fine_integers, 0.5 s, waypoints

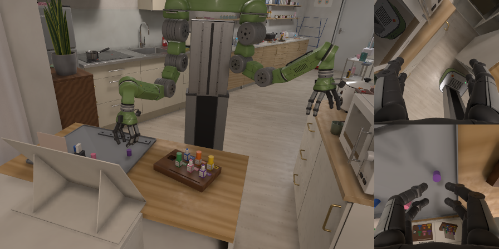R 493 -381 85, 15 -7 -99, 42 91 1, 34, tips 19 -25 146, 18 25 146, -18 25 146, -18 -25 146. L 390 509 254, 15 15 -98, 46 -89 -6, 126, tips 18 74 147, 18 -74 147, -18 -74 147, -18 74 147. Base. Camera 1491 -75 672, -90 -3 -43, -5 100 4
49252,-38113,8500,6465,29057,-457,3355,1851,-2479,14643,1842,2476,14611,-1842,2469,14625,-1842,-2512,14628,39039,50874,25365,-29383,-7040,-2722,12610,1842,7400,14657,1842,-7407,14654,-1842,-7407,14654,-1842,7407,14654,0,0,0

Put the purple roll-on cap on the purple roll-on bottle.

49539,-38117,3769,6177,29059,-617,3330,1793,-2530,14634,1842,2521,14608,-1842,2458,14630,-1842,-2435,14624,39063,50923,25334,-29374,-7037,-2716,12610,1842,7400,14657,1842,-7408,14653,-1842,-7408,14653,-1842,7407,14654,-7,1,1
